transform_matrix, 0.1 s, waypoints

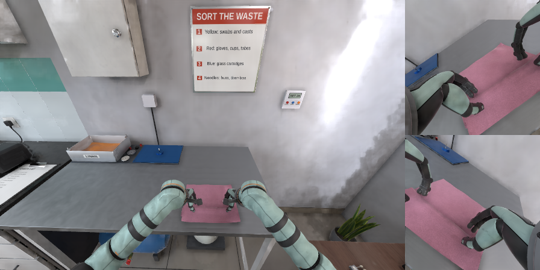R 465 -94 43, -12 26 -96, 99 1 -12, 21, tips 12 23 104, 18 56 105, 3 56 105. L 462 49 43, -11 -26 -96, -99 -1 12, 23, tips 12 -22 104, 18 -57 105, 3 -57 105. Base. Head 1 27. Camera 109 2 599, 87 2 -50, 2 -100 0
right matrix: 0.021 0.992 -0.122 0.465 0.965 0.012 0.261 -0.094 0.261 -0.123 -0.958 0.043; gripper: 0.021; thumb: 0.012 0.023 0.104; index: 0.018 0.056 0.105; middle: 0.003 0.056 0.105
left matrix: 0.040 -0.993 -0.115 0.462 -0.967 -0.009 -0.255 0.049 0.252 0.121 -0.960 0.043; gripper: 0.023; thumb: 0.012 -0.022 0.104; index: 0.018 -0.057 0.105; middle: 0.003 -0.057 0.105
base: 0.000 0.000 0.000
head: 0.025 0.473

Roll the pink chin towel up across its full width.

right matrix: -0.009 1.000 -0.012 0.438 0.964 0.012 0.264 -0.093 0.265 -0.009 -0.964 0.047; gripper: 0.029; thumb: 0.012 0.017 0.104; index: 0.018 0.062 0.105; middle: 0.003 0.062 0.105
left matrix: 0.012 -1.000 -0.010 0.437 -0.967 -0.009 -0.253 0.048 0.253 0.013 -0.967 0.047; gripper: 0.031; thumb: 0.012 -0.016 0.104; index: 0.018 -0.063 0.105; middle: 0.003 -0.063 0.105
base: 0.000 -0.001 0.000
head: 0.027 0.474
